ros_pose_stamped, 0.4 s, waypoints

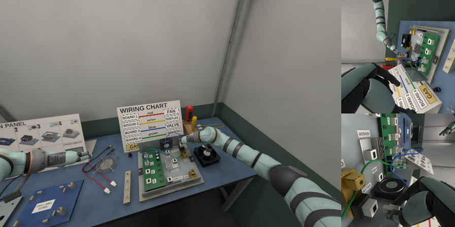R 606 -50 109, 64 25 -72, -29 95 8, 0, tips 12 30 105, 13 48 106, 5 38 52. L 378 353 251, 61 9 -78, -27 96 -10, 34, tips 13 -7 105, 13 -71 106, 5 -36 62. Base. Camera 122 4 643, 82 3 -57, 3 -100 0
right_pose: {position: {x: 0.6059, y: -0.0498, z: 0.1087}, orientation: {x: -0.122, y: 0.920, z: 0.091, w: 0.360}}
right_gripper: {position: 0.0004}
right_thumb: {thumb_x: 0.0124, thumb_y: 0.0297, thumb_z: 0.1046}
right_index: {index_x: 0.0133, index_y: 0.0477, index_z: 0.1057}
right_middle: {middle_x: 0.0054, middle_y: 0.0379, middle_z: 0.0524}
left_pose: {position: {x: 0.3781, y: 0.3530, z: 0.2512}, orientation: {x: -0.144, y: 0.934, z: -0.001, w: 0.328}}
left_gripper: {position: 0.0336}
left_thumb: {thumb_x: 0.0128, thumb_y: -0.0075, thumb_z: 0.1046}
left_index: {index_x: 0.0128, index_y: -0.0709, index_z: 0.1056}
left_middle: {middle_x: 0.0051, middle_y: -0.0365, middle_z: 0.0621}
base: {forward: 0.0000, left: 0.0000, turn_left: 0.000}

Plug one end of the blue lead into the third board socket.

right_pose: {position: {x: 0.6070, y: -0.0492, z: 0.0996}, orientation: {x: -0.120, y: 0.921, z: 0.089, w: 0.361}}
right_gripper: {position: 0.0000}
right_thumb: {thumb_x: 0.0162, thumb_y: 0.0564, thumb_z: 0.0918}
right_index: {index_x: 0.0195, index_y: 0.0204, index_z: 0.0909}
right_middle: {middle_x: 0.0054, middle_y: 0.0379, middle_z: 0.0523}
left_pose: {position: {x: 0.3666, y: 0.4135, z: 0.2895}, orientation: {x: -0.145, y: 0.933, z: 0.000, w: 0.329}}
left_thumb: {thumb_x: 0.0129, thumb_y: -0.0077, thumb_z: 0.1045}
left_index: {index_x: 0.0129, index_y: -0.0704, index_z: 0.1056}
left_middle: {middle_x: 0.0048, middle_y: -0.0371, middle_z: 0.0611}
base: {forward: 0.0001, left: -0.0001, turn_left: 0.000}
